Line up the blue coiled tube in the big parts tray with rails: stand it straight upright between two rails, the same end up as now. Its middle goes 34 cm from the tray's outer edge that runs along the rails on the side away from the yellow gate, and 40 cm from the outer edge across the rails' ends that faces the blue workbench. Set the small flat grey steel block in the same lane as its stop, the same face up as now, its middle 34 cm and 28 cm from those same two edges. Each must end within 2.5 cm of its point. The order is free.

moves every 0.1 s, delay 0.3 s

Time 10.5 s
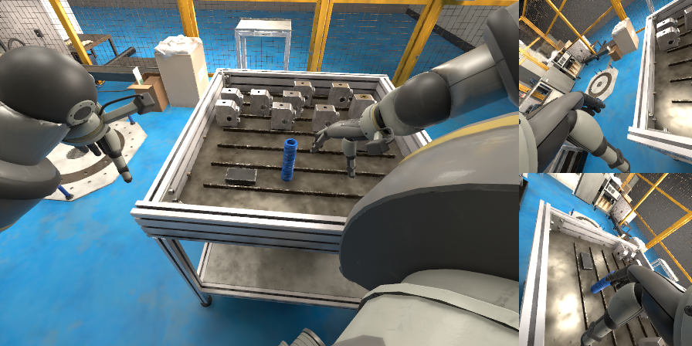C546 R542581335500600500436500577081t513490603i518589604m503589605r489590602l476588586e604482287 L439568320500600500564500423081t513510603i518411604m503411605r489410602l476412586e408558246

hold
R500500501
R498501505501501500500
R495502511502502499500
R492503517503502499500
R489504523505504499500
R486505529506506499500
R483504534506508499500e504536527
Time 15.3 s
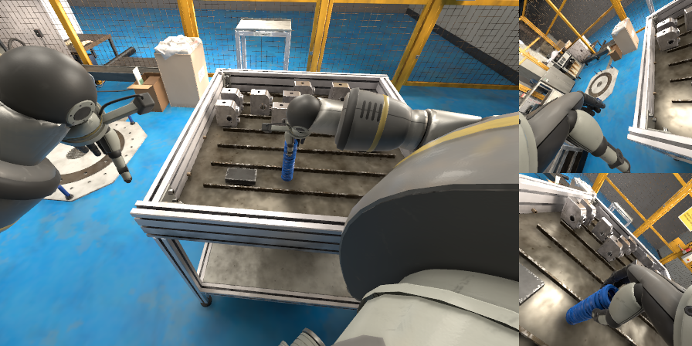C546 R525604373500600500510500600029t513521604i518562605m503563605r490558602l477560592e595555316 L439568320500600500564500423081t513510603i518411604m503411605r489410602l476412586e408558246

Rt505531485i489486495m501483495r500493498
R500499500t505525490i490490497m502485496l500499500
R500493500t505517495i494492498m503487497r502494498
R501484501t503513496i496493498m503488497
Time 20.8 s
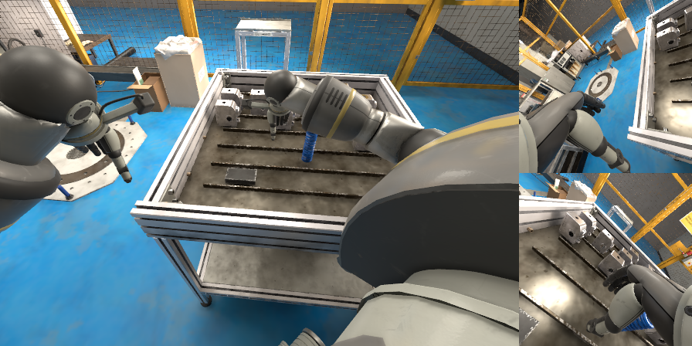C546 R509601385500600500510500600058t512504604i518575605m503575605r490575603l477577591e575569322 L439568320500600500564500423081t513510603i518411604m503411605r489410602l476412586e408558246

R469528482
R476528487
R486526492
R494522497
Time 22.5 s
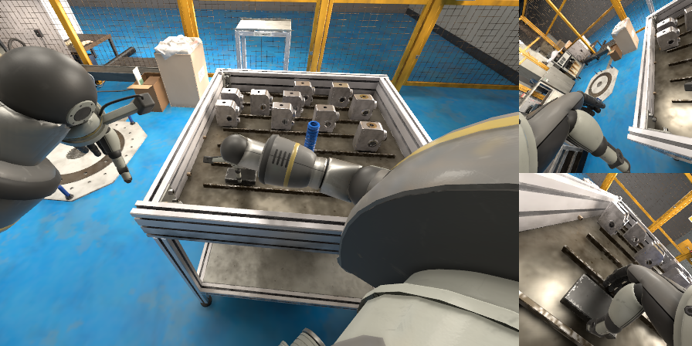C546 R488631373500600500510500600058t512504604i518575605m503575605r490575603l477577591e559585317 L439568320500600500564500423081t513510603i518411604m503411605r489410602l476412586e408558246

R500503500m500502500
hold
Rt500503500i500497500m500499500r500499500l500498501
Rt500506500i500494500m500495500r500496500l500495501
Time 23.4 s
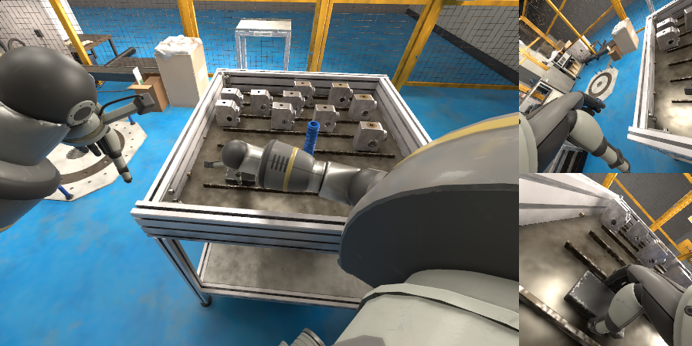C546 R488632373500600501509499600051t512506604i518570605m503570605r490571603l477571592e559585317 L439568320500600500564500423081t513510603i518411604m503411605r489410602l476412586e408558246

Rt505551481i499473494m501487497r500493499
Rt505549481
Rt506550480i499471493m501485497l500498500
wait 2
Rl500498500
hold
R501498501
R501494501
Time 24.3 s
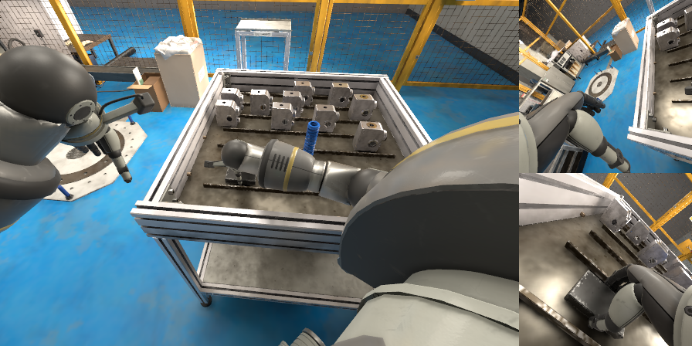C546 R487632373500600500509500600048t512509605i517569605m503569605r489569603l477566592e559585317 L439568320500600500564500423081t513510603i518411604m503411605r489410602l476412586e408558246

R500489501
R499484500t504549479i500471492r501493499l500498500
R499480500
R500479500
hold
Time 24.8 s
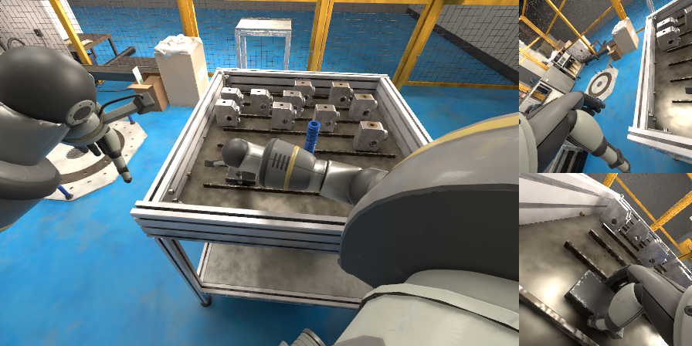C546 R488630372500600500509500600047t514509605i517569605m503569605r489569603l477565592e560584317 L439567320500600500564500423081t513510603i518411604m503411605r489410602l476412586e408558246

R500493500
Rt502549479i500470492l500498500
hold
R502497500
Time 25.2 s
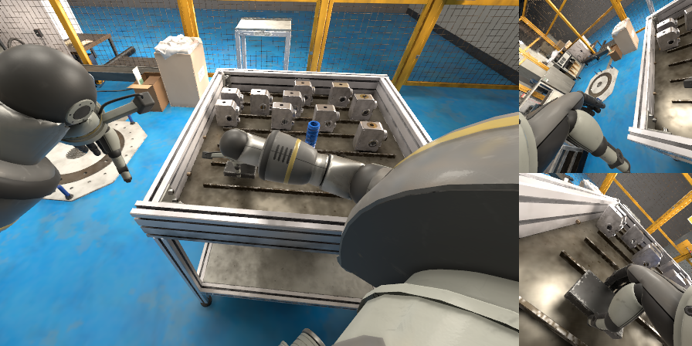C546 R488625372500600500509500600047t514509605i517569605m503569605r490569602l477564592e560583318 L439567320500600500564500423081t513510603i518411604m503411605r489410602l476412586e408558246

R510497499
R521497497
R533497496
R542496496e541483495
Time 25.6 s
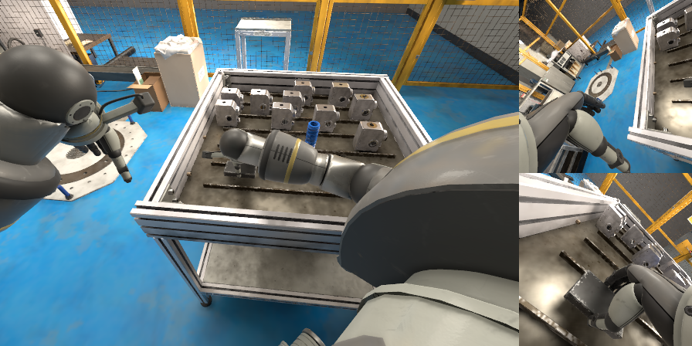C546 R488624373500600500509500600047t514509605i518569605m504569605r490569602l477564592e562583318 L439568320500600500564500423081t513510603i518411604m503411605r489410602l476412586e408558246

R549496495e547477494
R553496495500499500500t501549479l500499500e549471492
R554497494e549464492
R555495495e546455493
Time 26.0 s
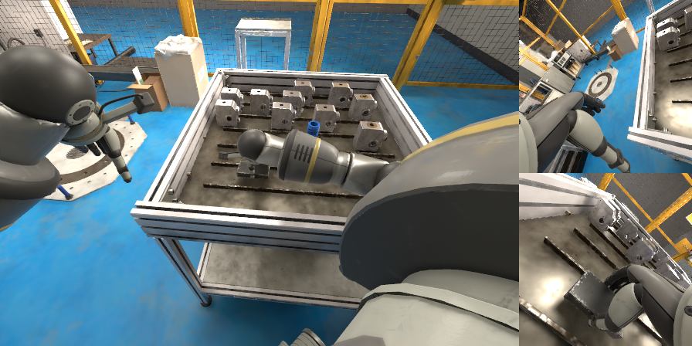C546 R503624371500600500509500600047t514509605i518569605m504569605r490569602l477564592e578577315 L439568320500600500564500423081t513510603i518411604m503411605r489410602l476412586e408558246

R555496494e541446494
R555495496e533435498
R554495498
R553496502e506419511
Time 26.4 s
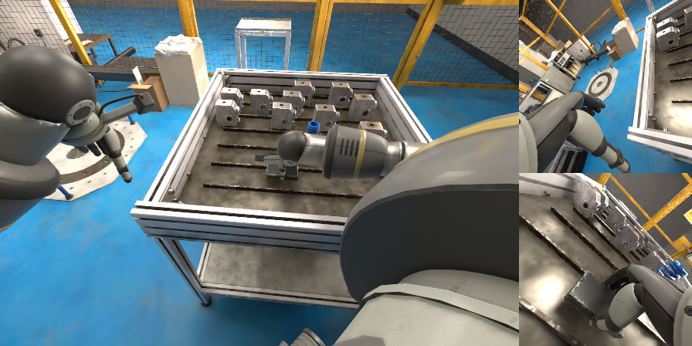C546 R527624369500600500509500600047t512509604i518569606m504570605r490570602l477565592e598558312 L439568320500600500564500423081t513510603i518411604m503411605r489410602l476412586e408558246

R552495509500499499500
R552495516
R546496526
R540498535
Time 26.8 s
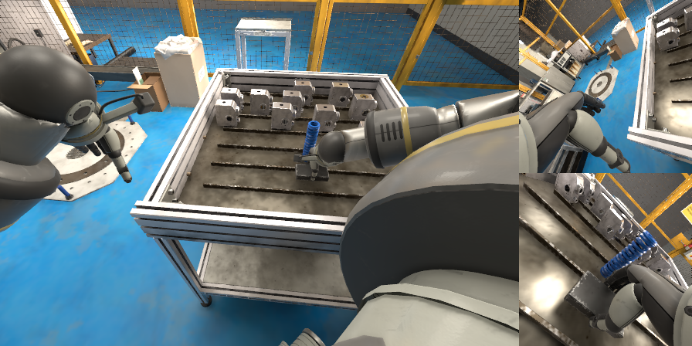C546 R549624369499600500508500600047t512509604i518569606m504570605r490570602l477565592e602527315 L439568320500600500564500423081t513510603i518411604m503411605r489410602l476412586e408558246

R532498536500500500500
R526499531
R517502523
R511505515
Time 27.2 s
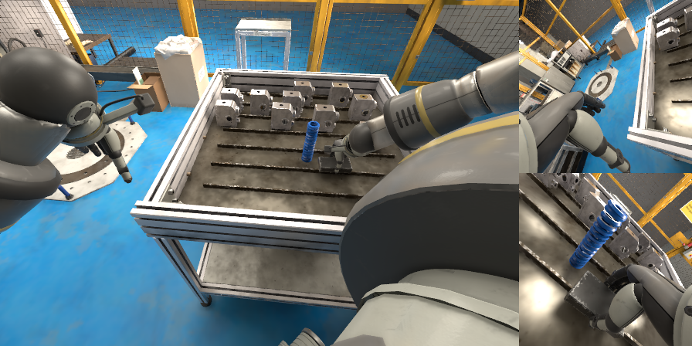C546 R568624381500600500508500600047t512509604i518569605m504570605r490570602l477565592e600522316 L439568320500600500564500423081t513510603i518411604m503411605r489410602l476412586e408558246

R505504508
hold
Rt505549480i499471492m500484496l500497500
hold
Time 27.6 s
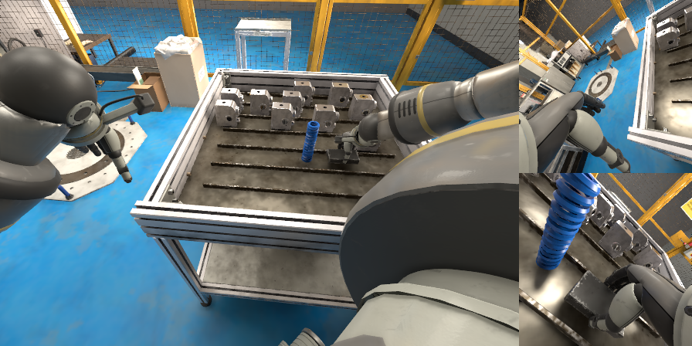C546 R574626390500600500508500600047t512509604i518569605m504570605r490570602l477565592e602529315 L439568320500600500564500423081t513510603i518411604m503411605r489410602l476412586e408558246

hold
hold
R499502499500502500500
R499508499500505500500
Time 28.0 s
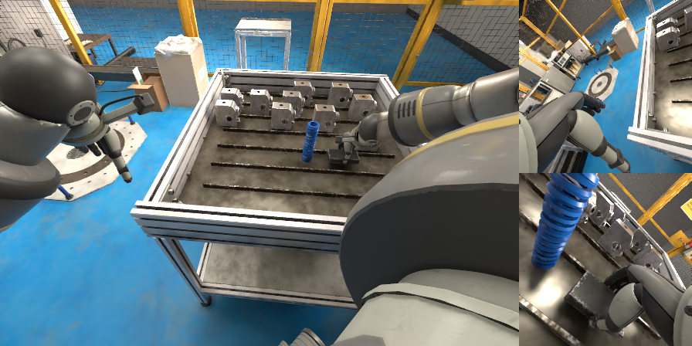C546 R574626390500600500508500600047t513509605i518569605m503569605r490570602l477565592e602530315 L439568320500600500564500423081t513510603i518411604m503411605r489410602l476412586e408558246

R500511500
R499508501
R499505500
R499503500
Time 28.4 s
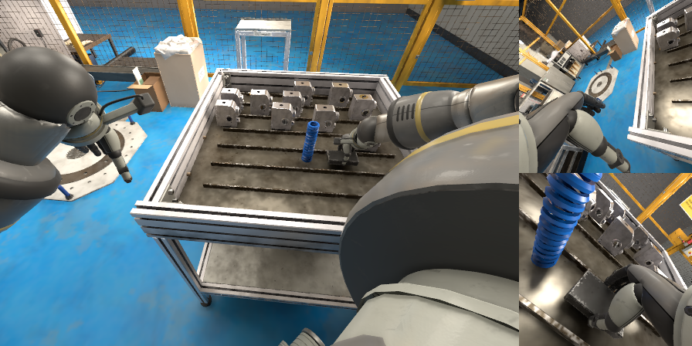C546 R574629390500600500512500599047t513509605i518569605m503569605r490570602l477564592e603537313 L439568320500600500564500423081t513510603i518411604m503411605r489410602l476412586e408558246

R500501500
hold
hold
R500502499t501540488i499478496m500488498r500494499l500499500
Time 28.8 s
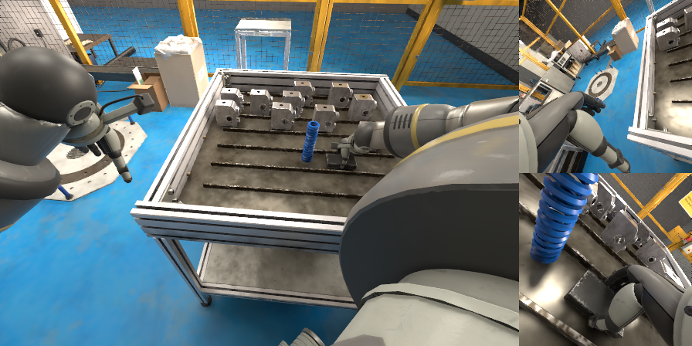C546 R574632390500600500512500599047t513509605i518569605m503569605r490569602l477564592e604541312 L439568320500600500564500423081t513510603i518411604m503411605r489410602l476412586e408558246

Rt500514498i500492499m500496499r500498500
Rt500499500i500501500m500501500r500501500l500501500
hold
Ri500501500m500502500r500502500l500502500
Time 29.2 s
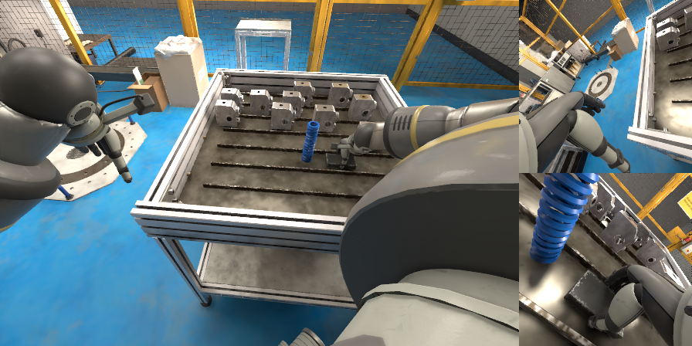C546 R574632391500600501512499599048t513509605i518569605m503569605r490569602l477564592e604542312 L439568320500600500564500423081t513510603i518411604m503411605r489410602l476412586e408558246

R500502499t500501500i500501500l500502500
Rt500499500i500503500m500505500r500504500l500504500
Rt500496499i500507500m501509500r500506500l500509500
Rt500494499i500508500m501513500r500507500l500509500
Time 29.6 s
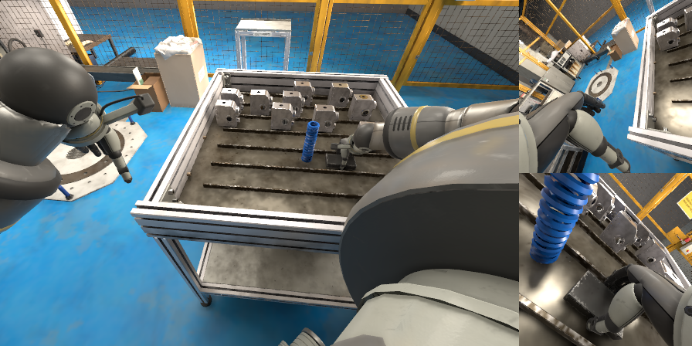C546 R574632391500600501512499599052t513506605i518571605m503569605r490571602l477565592e604542312 L439568320500600500564500423081t513510603i518411604m503411605r489410602l476412586e408558246

Rt500497500i500504500m501514500
R500501499499500500500t500501500m501514499r500501500
R501493501i499500500m501514499
R501482501m501515499
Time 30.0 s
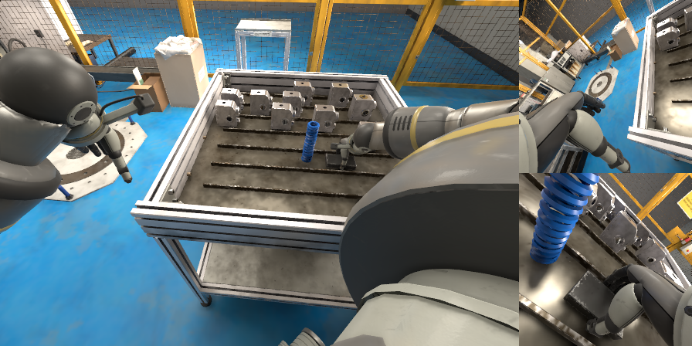C546 R574632391500600501512499599061t513502604i518577606m503573605r490577603l477575592e604542312 L439568320500600500564500423081t513510603i518411604m503411605r489410602l476412586e408558246

R500468499i500498500r500498500e484440519
R500459494t500501501m500501500
R501453489i500497500m499492501r500497500
R504451484m499490501
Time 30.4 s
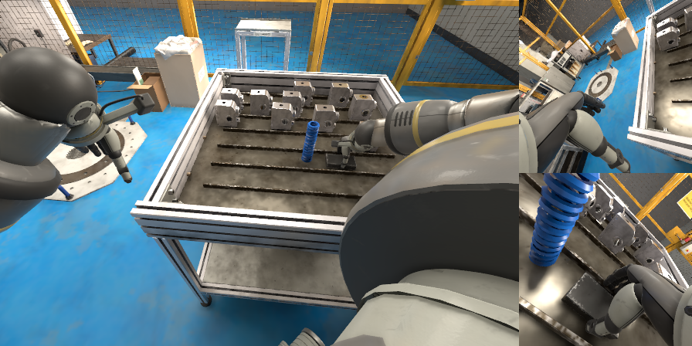C546 R574627390500600501512499599066t513504604i517577606m504586605r490578603l477576591e601528316 L439568320500600500564500423081t513510603i518411604m503411605r489410602l476412586e408558246

R506455481m499491501
R506462480m500494500
R505471483m500496500
R503478487
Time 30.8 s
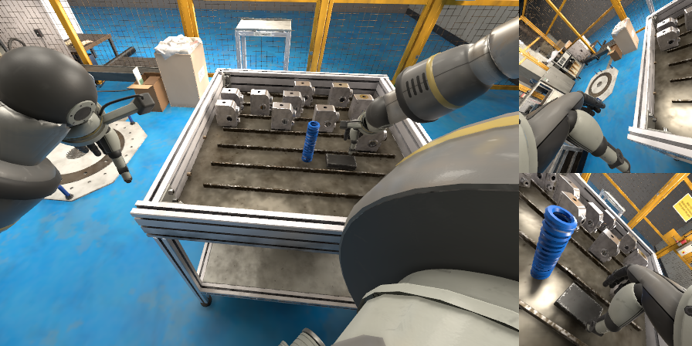C546 R575607385500600501512499599060t513504605i518574606m503580605r490575603l477576591e595501315 L439568320500600500564500423081t513510603i518411604m503411605r489410602l476412586e408558246

R501488492
Rm500499500
R501500500
hold
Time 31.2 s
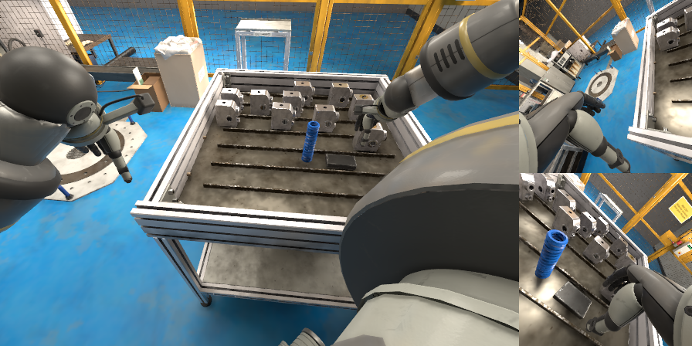C546 R577596379500600500512500599058t513504605i517574606m503575606r490574603l477576591e594491309 L439568320500600500564500423081t513510603i518411604m503411605r489410602l476412586e408558246

hold
hold
hold
hold
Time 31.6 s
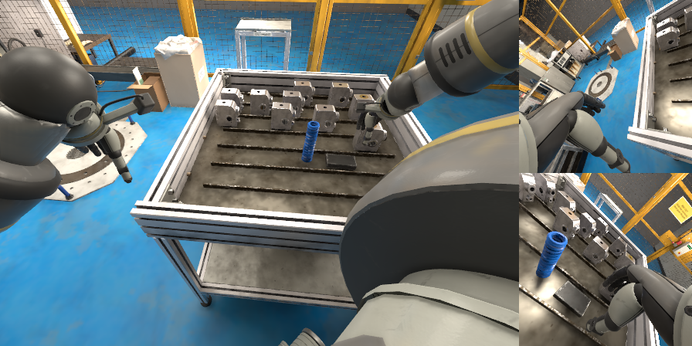C546 R577595379500600500512500599057t513504605i517574606m503574606r490574603l477576591e594491309 L439568320500600500564500423081t513510603i518411604m503411605r489410602l476412586e408558246

hold
hold
hold
hold
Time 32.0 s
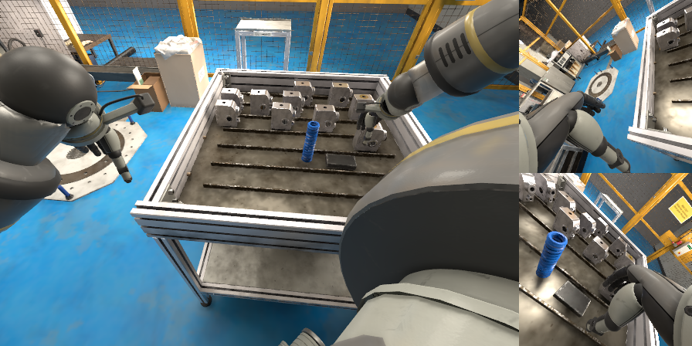C546 R577595379500600500512500599057t513504605i517574606m503574606r490574603l477576591e594491309 L439568320500600500564500423081t513510603i518411604m503411605r489410602l476412586e408558246

hold
hold
hold
hold
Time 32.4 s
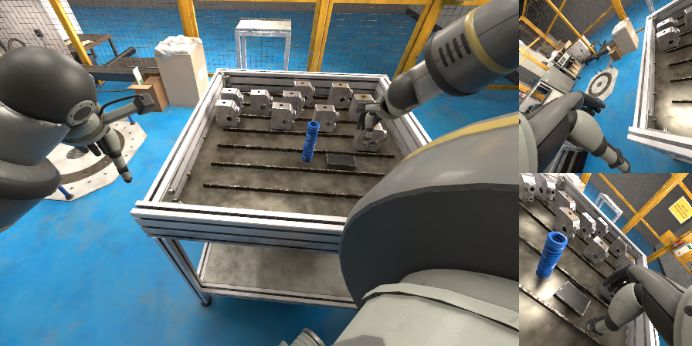C546 R577595379500600500512500599057t513504605i517574606m503574606r490574603l477576591e594491309 L439568320500600500564500423081t513510603i518411604m503411605r489410602l476412586e408558246

done
